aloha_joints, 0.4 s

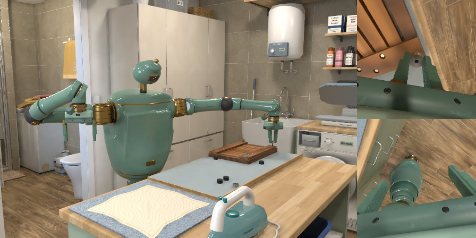R joints 100 102 -59 133 -127 147 -173, 267 -420 212, 0 0 -100, -50 -87 0, 110. L joints 113 77 -111 45 131 -105 159, 401 721 79, 0 0 -100, 36 93 0, 23. Torso joints 289. Base. Camera 1646 -877 497, -81 58 -14, 58 81 0
[1.971, 1.343, -1.939, 0.779, 2.283, -1.827, 2.771, 0.21, 1.740, 1.779, -1.036, 2.328, -2.210, 2.557, -3.021, 1.00, 0.289, 0.000, 0.000, 0.000]

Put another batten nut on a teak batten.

[1.931, 1.344, -1.941, 0.781, 2.284, -1.779, 2.748, 0.00, 1.740, 1.779, -1.036, 2.329, -2.210, 2.557, -3.021, 1.00, 0.289, 0.000, 0.000, 0.000]
